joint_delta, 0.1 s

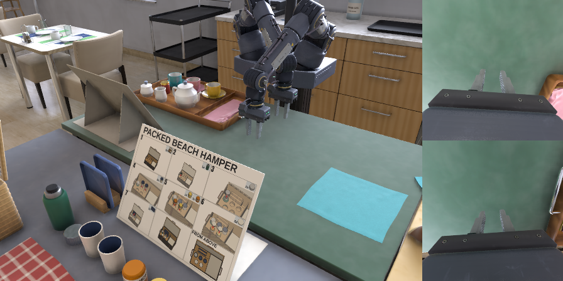R joints -48 78 1 68 -18 51 63, 400 217 53, 0 0 -100, -2 -100 0, 33. L joints 4 63 2 65 -27 54 12, 609 214 52, 0 -1 -100, -2 -100 1, 33. Torso joints 575. Base. Camera 1591 838 711, -65 -56 -51, -63 77 -3

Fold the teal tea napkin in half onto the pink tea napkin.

R502502500498500500499504 L498500498500498500501504
